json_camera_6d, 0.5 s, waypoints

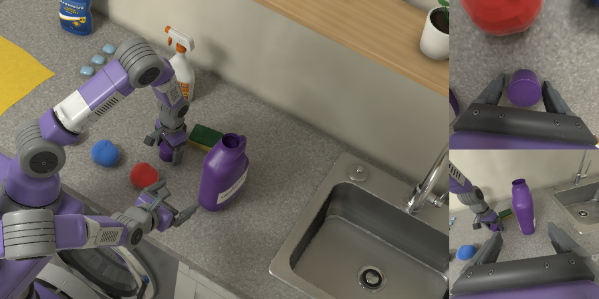R -120 122 1858, 49 -29 82, 79 55 -28, 94. L -168 6 2215, -12 58 80, -59 -69 42, 76. Camera 1819, 12 -58 -80
{"right": {"position": [-0.120, 0.122, 1.858], "rotation": [0.371, -0.787, -0.494, 0.791, 0.546, -0.276], "gripper": 0.094}, "left": {"position": [-0.168, 0.006, 2.215], "rotation": [-0.802, 0.421, -0.425, -0.586, -0.693, 0.419], "gripper": 0.076}}

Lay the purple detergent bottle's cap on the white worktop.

{"right": {"position": [-0.120, 0.122, 1.858], "rotation": [0.371, -0.786, -0.494, 0.791, 0.546, -0.276], "gripper": 0.094}, "left": {"position": [-0.162, -0.023, 2.172], "rotation": [-0.803, 0.428, -0.415, -0.586, -0.694, 0.418], "gripper": 0.093}}
